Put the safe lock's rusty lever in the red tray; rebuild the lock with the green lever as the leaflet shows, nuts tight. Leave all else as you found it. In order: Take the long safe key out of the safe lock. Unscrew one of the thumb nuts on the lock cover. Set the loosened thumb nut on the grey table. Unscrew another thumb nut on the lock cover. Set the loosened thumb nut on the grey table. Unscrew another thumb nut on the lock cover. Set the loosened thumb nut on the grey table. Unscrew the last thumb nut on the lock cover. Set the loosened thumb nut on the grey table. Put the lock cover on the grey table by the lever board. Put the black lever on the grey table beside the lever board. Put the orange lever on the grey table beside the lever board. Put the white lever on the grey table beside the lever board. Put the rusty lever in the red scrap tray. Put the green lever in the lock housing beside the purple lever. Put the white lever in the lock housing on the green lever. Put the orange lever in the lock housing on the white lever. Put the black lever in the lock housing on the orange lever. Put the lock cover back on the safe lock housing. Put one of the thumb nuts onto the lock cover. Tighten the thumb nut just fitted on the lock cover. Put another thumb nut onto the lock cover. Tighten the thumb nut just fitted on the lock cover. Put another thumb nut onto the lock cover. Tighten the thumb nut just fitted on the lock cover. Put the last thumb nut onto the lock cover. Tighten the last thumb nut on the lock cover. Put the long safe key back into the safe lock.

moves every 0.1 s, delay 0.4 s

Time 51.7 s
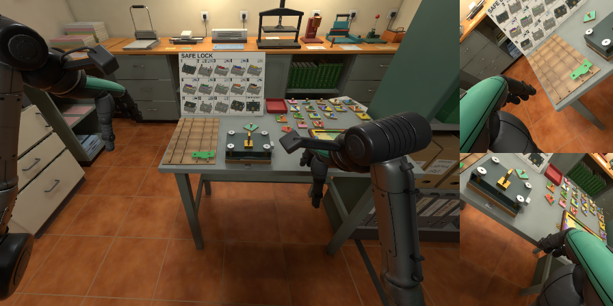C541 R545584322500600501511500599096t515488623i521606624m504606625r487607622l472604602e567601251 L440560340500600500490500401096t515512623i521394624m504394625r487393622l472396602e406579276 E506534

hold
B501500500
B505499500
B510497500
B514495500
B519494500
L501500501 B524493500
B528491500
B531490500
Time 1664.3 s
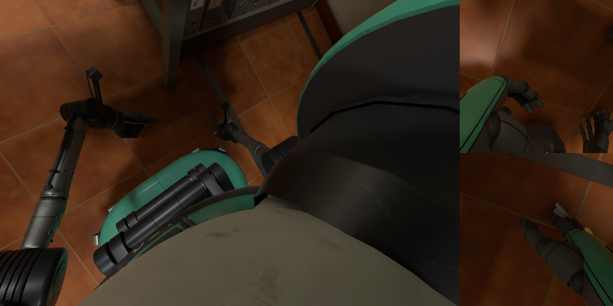C570 R540716293423564501560571538049t569588586i535646593m506658594r477649593l450624582e567591251 L490673284591542505542409503046t515484624i524423625m507423625r490460566l479461559e454591206 E460562

Rm506500501
Rm506501499
hold
hold
hold
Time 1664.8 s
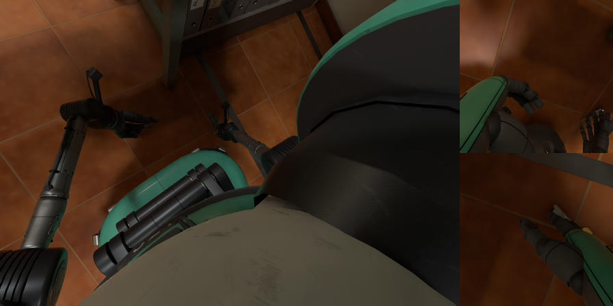C570 R540716293423564501560571538049t569588586i535646593m506657597r477648593l450624582e567591251 L490673284591542505542409503046t515484624i524423625m507423625r490460566l479461559e454591206 E460562

hold
hold
Rm506500500r494498500
hold
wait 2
Rr494498502
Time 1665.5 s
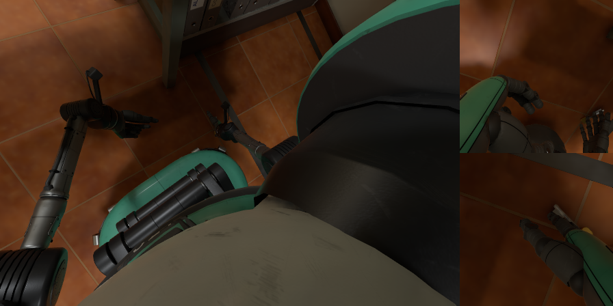C570 R540716293423564501560571538049t569588586i535646593m506657597r477648593l450624582e567591251 L490673284591542505542409503046t515484624i524423625m507423625r490460566l479461559e454591206 E460562

hold
hold
Rr494499501
hold
hold
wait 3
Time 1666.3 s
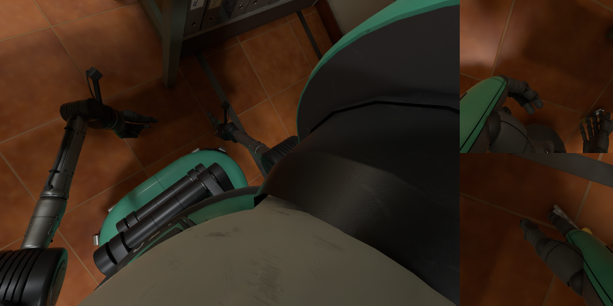C570 R540716293423564501560571538049t569588586i535646593m506657598r477648594l450624582e567591251 L490673284591542505542409503046t515484624i524423625m507423625r490460566l479461559e454591206 E460562

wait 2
Rm506500498
hold
Rr494499500
hold
Rm498502497r499500499
Rm495502497
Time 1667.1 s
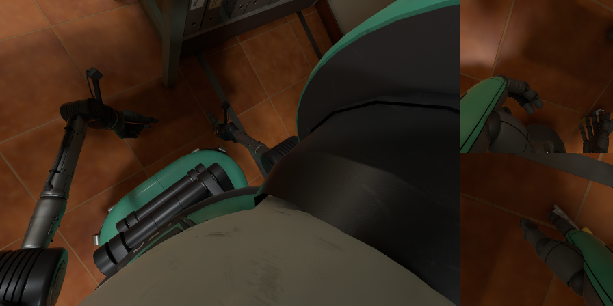C570 R540716293423564501560571538048t569588586i535646593m506656600r477647594l450624582e567591251 L490673284591542505542409503046t515484624i524423625m507423625r490460566l479461559e454591206 E460562

hold
Rm497503496r501502496
Rr502503495
Rr502504494
R499498500m500502497r503504492
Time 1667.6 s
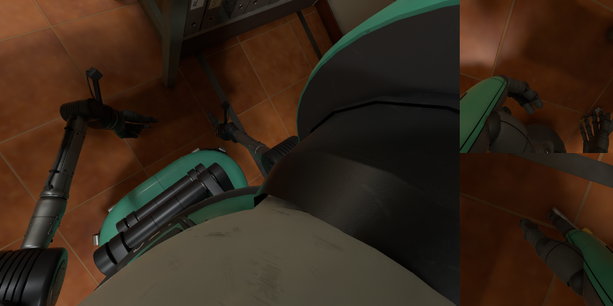C570 R540716293423564501560571538047t569588586i535646593m507654601r473645596l450624582e567591251 L490673284591542505542409503046t515484624i524423625m507423625r490460566l479461559e454591206 E460562

R499496500r502503495
R500495500r501501499
R501494501r500500502
R503496502499498500500
R506498503497495499500
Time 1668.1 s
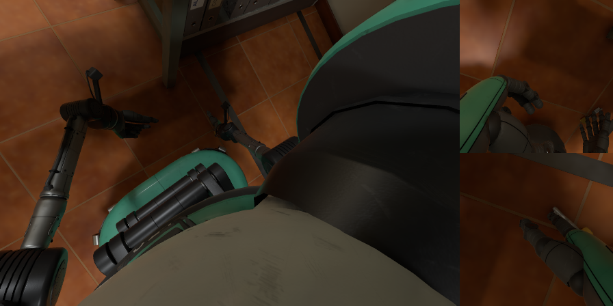C570 R540716293423564501560571538048t569588586i535646593m506655600r477648591l450624582e568591250 L490673284591542505542409503046t515484624i524423625m507423625r490460566l479461559e454591206 E460562

R508499505496493499500
R509500507496492499500
R510500507495492499500
R510500507495492499500
R509500505496492499500
